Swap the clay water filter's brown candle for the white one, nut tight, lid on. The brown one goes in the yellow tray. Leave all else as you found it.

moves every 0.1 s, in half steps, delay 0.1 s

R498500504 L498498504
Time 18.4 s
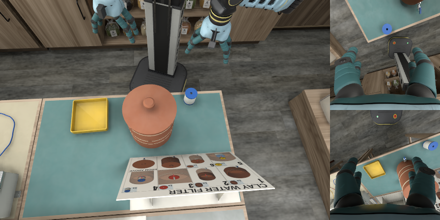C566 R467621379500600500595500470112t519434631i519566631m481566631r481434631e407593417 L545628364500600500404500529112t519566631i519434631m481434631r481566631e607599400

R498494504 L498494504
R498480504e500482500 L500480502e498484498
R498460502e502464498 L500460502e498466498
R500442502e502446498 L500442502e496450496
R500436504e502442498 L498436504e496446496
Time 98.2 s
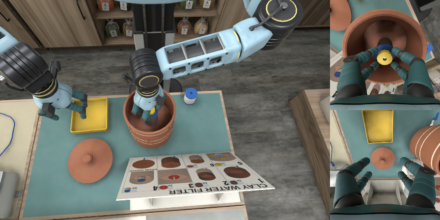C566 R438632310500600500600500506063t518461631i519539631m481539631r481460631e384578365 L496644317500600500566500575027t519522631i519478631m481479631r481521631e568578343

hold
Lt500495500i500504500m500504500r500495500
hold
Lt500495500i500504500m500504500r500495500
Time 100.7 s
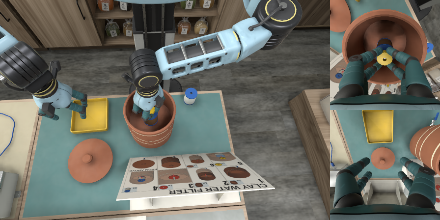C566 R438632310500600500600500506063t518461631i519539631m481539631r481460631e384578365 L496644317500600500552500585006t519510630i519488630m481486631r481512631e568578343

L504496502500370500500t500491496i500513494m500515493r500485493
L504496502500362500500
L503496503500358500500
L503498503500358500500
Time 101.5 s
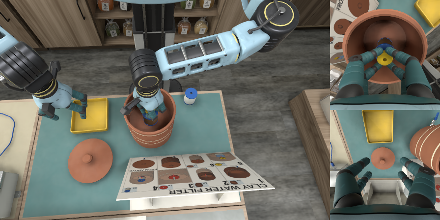C566 R438632310500600500600500506063t518461631i519539631m481539631r481460631e384578365 L496644317500600500418500558004t520508629i519488630m481487630r481511631e568582344

L503498503500356500500
L503498503500358500500
L501498503498358499500
L503500503498358499500
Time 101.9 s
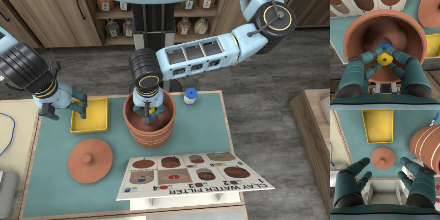C566 R438632310500600500600500506063t518461631i519539631m481539631r481460631e384578365 L497644318500600500401500484004t520508629i519488630m481487630r481511630e568584345

L503498503500358500500
L503498503500358500500
L503498503500356500500
L503498503500356500500
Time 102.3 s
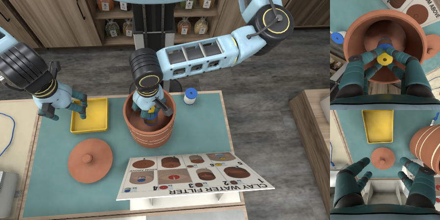C566 R438632310500600500600500506063t518461631i519539631m481539631r481460631e384578365 L496644318500600500441500419004t520508629i519488630m481487630r481511631e568586345

L503498503500356500500
L503498503500358500500
L501498503500358500500
L501498503501358498500
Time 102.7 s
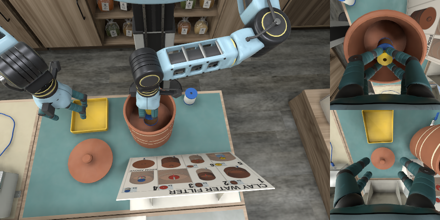C566 R438632310500600500600500506063t518461631i519539631m481539631r481460631e384578365 L496643318500600500515500401004t520508629i519488630m481487630r481511631e568589346

L501498503501358498500
L501498503500358500500
L504500502500358500500
L503500503500362500500
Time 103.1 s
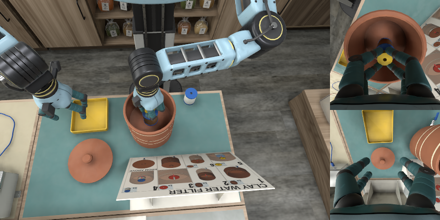C566 R438632310500600500600500506063t518461631i519539631m481539631r481460631e384578365 L496643317500600500580500440004t520508629i519488630m481487630r481511630e567592347

L503500503500380500500
L503498503500406500500
L503498503500440500500
hold
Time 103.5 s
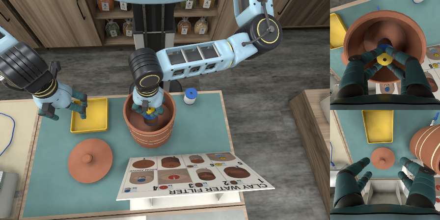C566 R438632310500600500600500506063t518461631i519539631m481539631r481460631e384578365 L496643317500600500600500492004t520508629i519488630m481487630r481511630e567594347

hold
hold
hold
L501500503
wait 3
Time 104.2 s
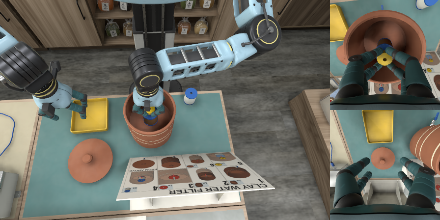C566 R438632310500600500600500506063t518461631i519539631m481539631r481460631e384578365 L496643317500600501600500497004t520508629i519488630m481487630r481511630e567594348

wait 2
L504498502
L504496502
hold
L501494503
L501494503
hold
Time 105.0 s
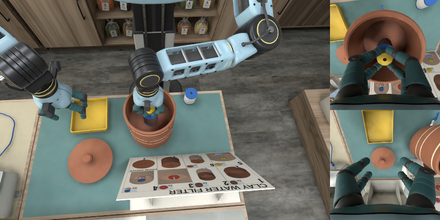C566 R438632310500600500600500506063t518461631i519539631m481539631r481460631e384578365 L496643317500600501600500497004t520508629i519488630m481487630r481511630e567594347

L503496503
L503496503
L504494502
hold
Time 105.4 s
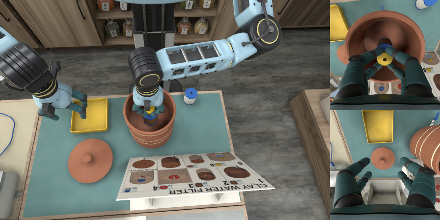C566 R438632310500600500600500506063t518461631i519539631m481539631r481460631e384578365 L496642317500600501600500497004t520508629i519488630m481487630r481511630e567594347

hold
L501496503
L501496503
L501494503
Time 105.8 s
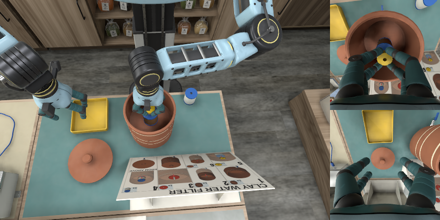C566 R438632310500600500600500506063t518461631i519539631m481539631r481460631e384578365 L496642317500600501600500497004t520508629i519488630m481487630r481511630e567594347

L501492503
L503490503
L503488503
L503486503
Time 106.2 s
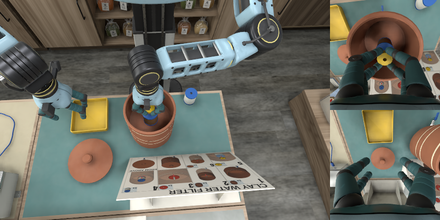C566 R438632310500600500600500506063t518461631i519539631m481539631r481460631e384578365 L496641317500600500600500497004t520508629i519488630m481487630r481511630e567593347

L501486503
L501486503
L501488503
hold
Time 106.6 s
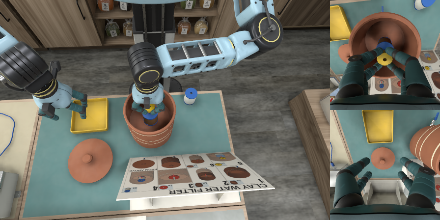C566 R438632310500600500600500506063t518461631i519539631m481539631r481460631e384578365 L496639317500600500600500497004t520508629i519488630m481487630r481511630e567592347

hold
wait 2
L504490502
L503480503500502500500
L503466503500504500500
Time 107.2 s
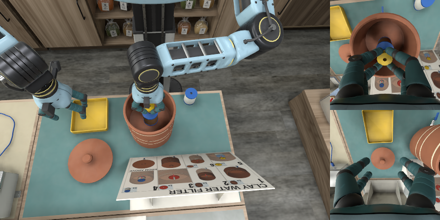C566 R438632310500600500600500506063t518461631i519539631m481539631r481460631e384578365 L496638317500600501600500497004t520508629i519488630m481487630r481511630e567592347

L504454502
L513440501500506500500
L525432502500506500500
L546438501500508500500e537466497
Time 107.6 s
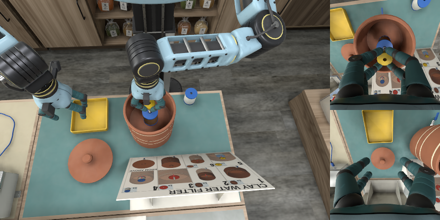C566 R438632310500600500600500506063t518461631i519539631m481539631r481460631e384578365 L497630317500600501600500495004t520508629i519488630m481487630r481511630e568588346

L564450500500508500500e555462500
R512498503 L577466499500508500500e572454506
R520496505 L583476500500508500500e576460512
R534494507 L588484500500508500500
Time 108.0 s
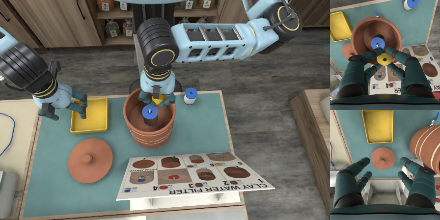C566 R438632310500600500600500506063t518461631i519539631m481539631r481460631e385578364 L506623317500600500600500490004t520508629i519488630m481487630r481511630e578582346

R547494508 L590488501500508500500
R561492510 L590490501500508500500
R573490513 L590490501501508498500
R580490512 L588492500501508498500
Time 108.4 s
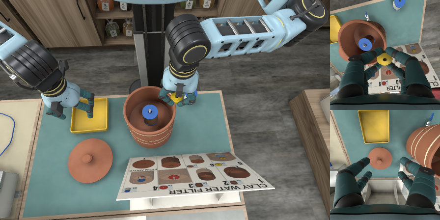C566 R446631311499600500600501506063t518461631i519539631m481539631r481460631e388580360 L520621317499600499599500486004t520508629i519488630m481487630r481511630e590580351

R585490512 L588492500501508498500
R585490512 L587492502
R584490513 L587490502500506500500
R584490513 L587490502500508500500
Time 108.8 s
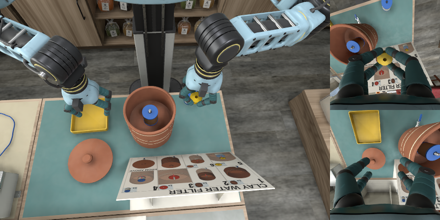C566 R458630313499600500600501506063t518461631i519539631m481539631r481460631e395581353 L534620316500600500598500482004t520508629i519488630m481487630r481511630e599579357

R582490513e556502457 L588490500501508498500
R582490513e558498458 L588490500501508498500
R582490513 L588490500501508498500
R582490513 L588490500500508500500
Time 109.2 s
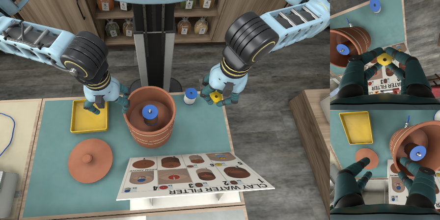C566 R472628314499600500600501506063t518461631i519539631m481539631r481460631e404581346 L548618316500600500598500478004t520508629i519488630m481487630r481511630e608578364

R582490513 L588490500500508500500
R582490513 L586490499500508500500
R582494513 L586490499501508498500
R578504513 L586490499499508497500
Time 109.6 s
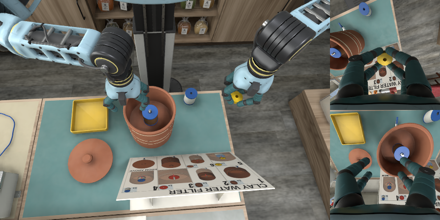C566 R485627316499600500600501506063t518461631i519539631m481539631r481460631e415582341 L561617316499600500596501473004t520508629i519488630m481487630r481511630e614577371

R571518512 L583490500499508497500
R551534509 L576490501
R532542506 L565492501500506500500
R514542504 L550494500
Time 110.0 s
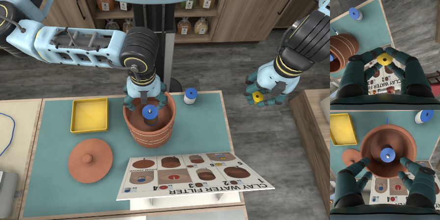C566 R496630317499600500600501506063t518461631i519539631m481539631r481460631e423584338 L575616315500600500595500470004t520508629i519488630m481487630r481511630e618575378

R503536503 L537494501
R498522504 L521496503
hold
hold
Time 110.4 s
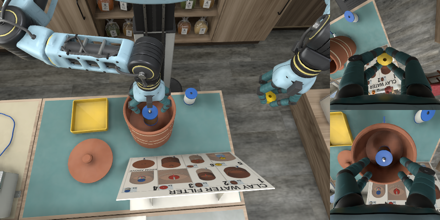C566 R497635317499600500600501506063t518461631i519539631m481539631r481460631e424586339 L581615315500600500595500468004t520508629i519488630m481487630r481511630e619575380

hold
hold
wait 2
R495500502 L495498502
R493500501 L493498501
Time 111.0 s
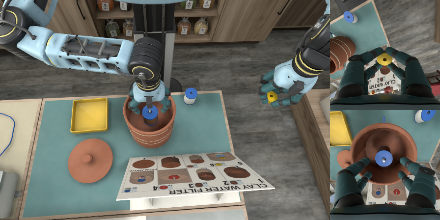C566 R497636317499600500600501506063t518461631i519539631m481539631r481460631e424586339 L581615315500600500595500468004t520508629i519488630m481487630r481511630e619575380

L493498501
hold
hold
hold
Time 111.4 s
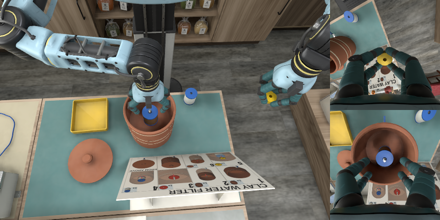C566 R496636317499600500600501506063t518461631i519539631m481539631r481460631e423586339 L581615315500600500595500468004t520508629i519488630m481487630r481511630e619575380

R497506503
R497514503
R497526503
R497534503t500501500i500498500m500498500r500502500
R497540501i500499500m500499500r500501500
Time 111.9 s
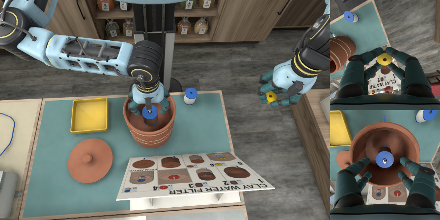C566 R496639317499600500600501506062t518461631i519539631m481539631r481461631e423587339 L581615315500600500595500468004t520508629i519488630m481487630r481511630e619575380

R497542501i500499500m500499500
R499542502t500501500r500501500
R497542503i500499500m500499500
R497542503t500504500i500493500m500493500r500507500
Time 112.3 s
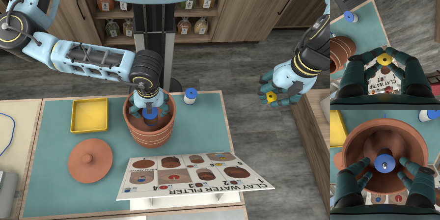C566 R496646317499600500600501506061t518462631i519538631m481538631r481462631e423590340 L581615315500600500595500468004t520508629i519488630m481487630r481511630e619575380

R497540503t500501500i500499500m500499500r500501500e501508503
R497534503e501508503
R497528501
Rr500499500
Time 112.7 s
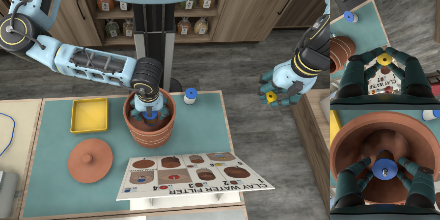C566 R496652317499600500600501506057t518463631i519537631m481536631r481463631e424592341 L581615315500600500595500468004t520508629i519488630m481487630r481511630e619575380

hold
R498502504
Rt500505500i500495500m500495500r500505500
hold
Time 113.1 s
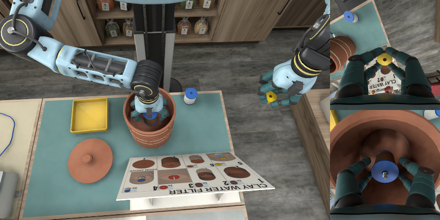C566 R496653317499600500600501506056t518464631i519536631m481536631r481464631e424592341 L581615315500600500595500468004t520508629i519488630m481487630r481511630e619575380

Rt500505500i500495500m500495500r500505500
Rt500505500i500495500m500495500r500505500
Rt500505500i500495500m500495500r500505500
Rt500505500i500495500m500495500r500505500
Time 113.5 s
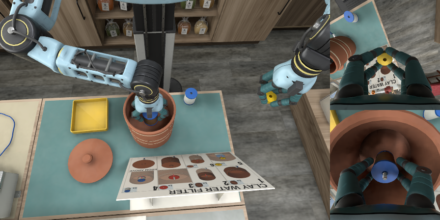C566 R496653317499600500600501506043t518471631i519530631m481530631r481470631e424592341 L581615315500600500595500468004t520508629i519488630m481487630r481511630e619575380

Rt500505500i500495500m500495500r500505500
Rt500499500i500501500m500495500r500505500
Rt500503499i500495499m500495499r500505499
Rt500510497i500485496m500486496r500514496
Rt500513497i500481495m500482495r500518495
Rr500517495
hold
